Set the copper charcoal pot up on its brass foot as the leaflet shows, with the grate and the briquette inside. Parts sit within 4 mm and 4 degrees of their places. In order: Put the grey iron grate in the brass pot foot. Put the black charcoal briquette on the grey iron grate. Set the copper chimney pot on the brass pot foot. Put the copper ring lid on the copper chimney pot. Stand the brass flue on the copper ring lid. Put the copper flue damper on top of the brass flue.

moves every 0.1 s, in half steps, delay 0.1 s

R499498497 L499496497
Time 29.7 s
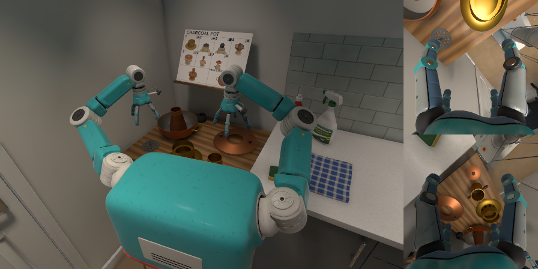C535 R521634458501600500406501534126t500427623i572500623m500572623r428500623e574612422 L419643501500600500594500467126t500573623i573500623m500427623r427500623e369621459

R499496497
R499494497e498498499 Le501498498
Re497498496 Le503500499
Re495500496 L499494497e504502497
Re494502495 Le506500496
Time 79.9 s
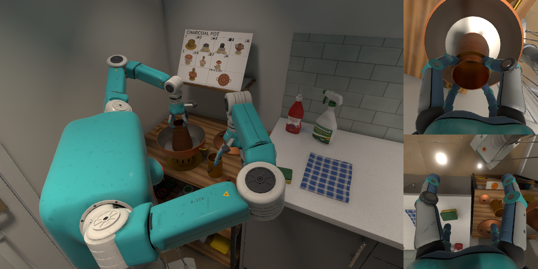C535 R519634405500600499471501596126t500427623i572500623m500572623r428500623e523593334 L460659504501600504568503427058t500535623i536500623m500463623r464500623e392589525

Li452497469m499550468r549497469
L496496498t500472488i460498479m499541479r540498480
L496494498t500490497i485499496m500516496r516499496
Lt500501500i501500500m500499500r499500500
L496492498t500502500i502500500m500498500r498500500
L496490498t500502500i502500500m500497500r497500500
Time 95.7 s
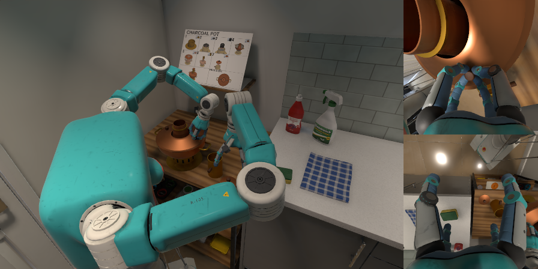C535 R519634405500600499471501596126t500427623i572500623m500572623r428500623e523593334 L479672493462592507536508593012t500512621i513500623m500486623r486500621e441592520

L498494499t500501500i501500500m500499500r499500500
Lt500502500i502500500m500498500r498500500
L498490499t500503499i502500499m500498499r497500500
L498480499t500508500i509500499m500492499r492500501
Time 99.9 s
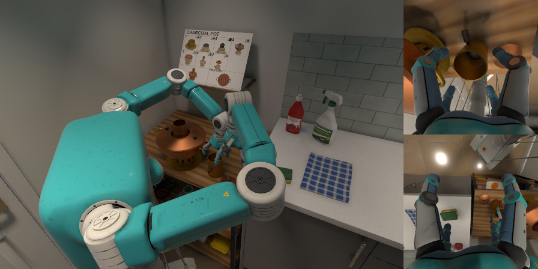C535 R519634405500600499471501596126t500427623i572500623m500572623r428500623e523593334 L505688473484598513599515502100t500557623i557500623m500444623r444500623e462605508

L496526503
L497514501
hold
hold
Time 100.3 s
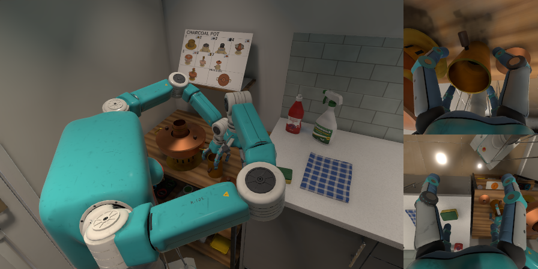C535 R519634405500600499471501596126t500427623i572500623m500572623r428500623e523593334 L504695474484598513599515502100t500557623i557500623m500444623r444500623e462608507

hold
Lt500493500i495500500m500505500r505500500
hold
Li495500500m500505500
Lt500499500i495500500m500505500r505500500
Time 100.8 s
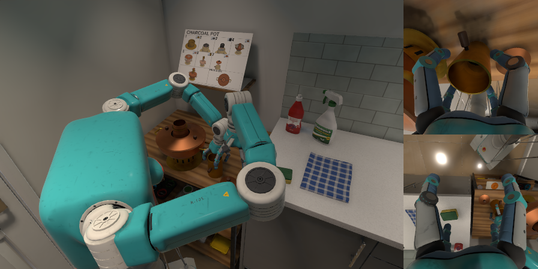C535 R519634405500600499471501596126t500427623i572500623m500572623r428500623e523593334 L504695474485598513599515502089t500550623i552500623m500448623r448500623e462608507

Li495500500m500505500r505500500
Lt500499500i495500500m500505500r505500500
Lt500498500i495500500m500505500r505500500
Lt500497500i495500500m500505500r505500500
Lt500497500i495500500m500505500r505500500
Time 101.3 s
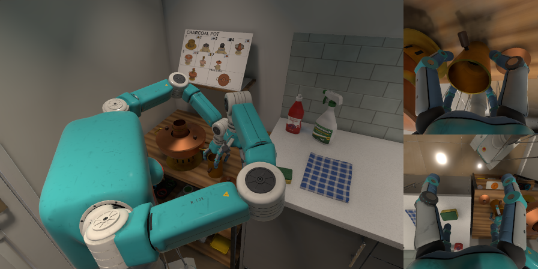C535 R519634405500600499471501596126t500427623i572500623m500572623r428500623e523593334 L504695474485598513599515502083t500550623i547500623m500453623r453500623e462608507

Lt500496500i495500500m500499500r505500500
Lt500496500i500500501m500499500r505500500
Lt500496500i501500500r500500499
Lt500495500r499500500
Lt500495500r499500500
Lt500500499m500501500r501500500
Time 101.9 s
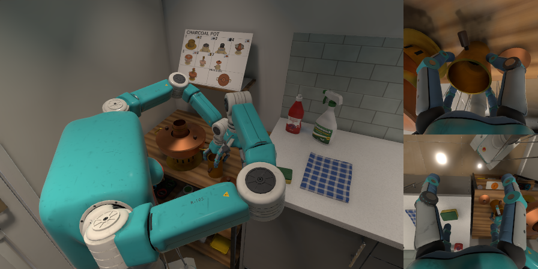C535 R519634405500600499471501596126t500427623i572500623m500572623r428500623e523593334 L504696474485598513599515502075t500543623i545500623m500454623r456500623e462608507

Lt500486497i478500496m500523496r523500495
Lt500471490i458500485m500543485r542500484
Lt500462483i447500472m500554472r551500471
Lr549500472
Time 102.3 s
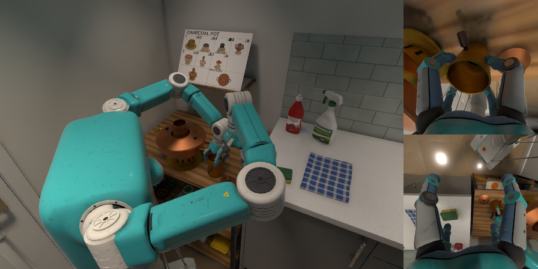C535 R519634405500600499471501596126t500427623i572500623m500572623r428500623e523593334 L504696474485598513599515502070t500539623i543500623m500456623r461500623e462608507

hold
Li448500471m500553471
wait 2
L507478495500496500500
L519456489500492500500
L533436482501484498500
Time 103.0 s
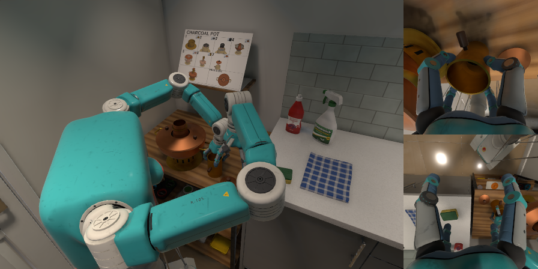C535 R519634405500600499471501596126t500427623i572500623m500572623r428500623e523593334 L504694474484598513599515503069t500538622i543500623m500456623r461500622e462607507

L541422480500474500500
L539410483500468500500
L530406488500464500500
L514408498500462500500
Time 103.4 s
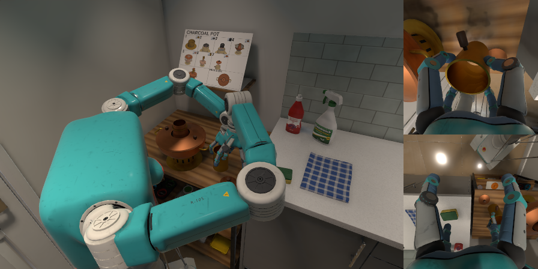C535 R519634405500600499471501596126t500427623i572500623m500572623r428500623e523593334 L513679470482598510597515520069t500538622i543500623m500456623r461500622e465601503

L500412509502462501500
L487416518502464501500t500466485i448499472m501553472r548499473
L478420523500464500500i448499472m501553472r548499473
L470428526500464500500i448499472m501553472r548499473
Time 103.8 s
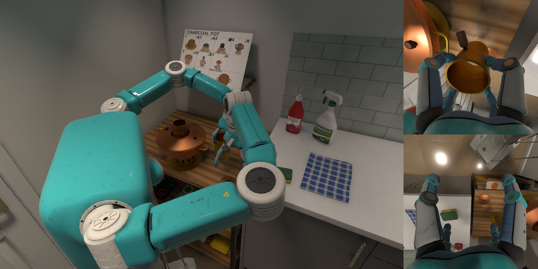C535 R519634405500600499471501596126t500427623i572500623m500572623r428500623e523593334 L514660472480598506587515546068t500538622i543500623m500456623r461500622e463592504

L466434530500462500500i448498471m501553471r548498472
L460438532500462500500i448498471m502553471r548498473
L456438532500462500500i448498471m502553471r548498473
L451444534500464500500i448498471m502553471r548498473e441468527
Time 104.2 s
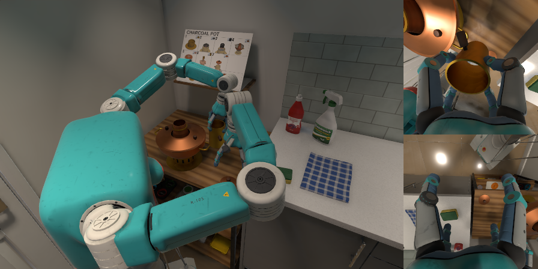C535 R519634405500600499471501596126t500427623i572500623m500572623r428500623e523593334 L507646478480598500571515569068t500538622i543500623m500456623r461500622e453585510

L446448534500464500500i448498471m502553471r548498473
L442454534500462500500i448498471m502553471r548498473
L438458537499462502500i448498471m502553471r548498473
L435460540499462502500i448498471m502553471r548498473
